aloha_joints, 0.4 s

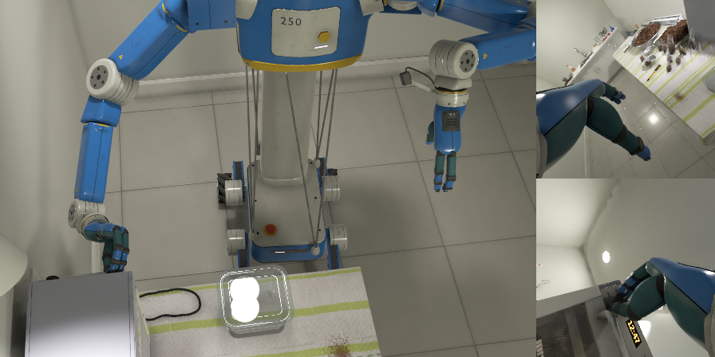R joints 12 50 -22 59 23 64 -4, 626 -442 303, 100 8 0, -4 57 82, 18, tips 15 26 124, 20 59 125, 4 59 125. L joints 55 77 -32 127 69 -87 59, 516 230 488, 0 0 -100, -100 0 0, 96, tips 15 12 123, 21 -106 124, 4 -106 125. Torso joints 757. Base. Camera 1388 -198 1726, -57 6 -82, 7 100 2
[0.961, 1.351, -0.561, 2.220, 1.204, -1.523, 1.026, 1.00, 0.015, 0.012, 0.123, 0.021, -0.106, 0.124, 0.004, -0.106, 0.125, 0.210, 0.873, -0.390, 1.021, 0.408, 1.124, -0.072, 0.19, 0.015, 0.026, 0.124, 0.020, 0.059, 0.125, 0.004, 0.059, 0.125, 0.757, 0.000, 0.000, 0.000]

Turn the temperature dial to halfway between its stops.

[0.963, 1.347, -0.564, 2.216, 1.201, -1.524, 1.025, 1.00, 0.015, 0.012, 0.123, 0.021, -0.106, 0.124, 0.004, -0.106, 0.125, 0.227, 0.978, -0.433, 1.054, 0.229, 1.065, -0.253, 0.03, 0.016, 0.045, 0.118, 0.020, 0.045, 0.120, 0.004, 0.055, 0.124, 0.757, 0.000, 0.000, 0.001]
